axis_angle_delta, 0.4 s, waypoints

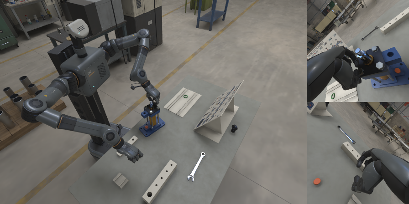R 580 -381 935, -1 0 -100, 100 0 -1, 14, tips 17 26 108, 26 67 109, 6 44 75, -13 41 67. L 541 11 992, 2 2 -100, -98 19 -1, 0, tips 16 -39 105, 25 -59 108, 6 -44 71, -13 -41 63. Base. Camera 914 -752 1839, -31 64 -70, 92 39 -6

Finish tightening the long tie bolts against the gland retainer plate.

right position: -0.1 0.2 0.2; rotation: -0.97 -0.17 0.18 0.2; gripper: 1.4; thumb: 0.0 -0.1 0.0; index: 0.0 0.0 0.0; middle: 0.0 0.0 -0.1; ring: 0.0 0.0 -0.1
left position: -0.5 0.0 0.9; rotation: -0.07 -0.13 0.99 12.0; gripper: 1.1; thumb: 0.1 1.2 0.3; index: 0.0 -0.5 0.1; middle: 0.0 0.1 0.4; ring: 0.0 0.0 0.3
base: 0.0 0.0 0.3
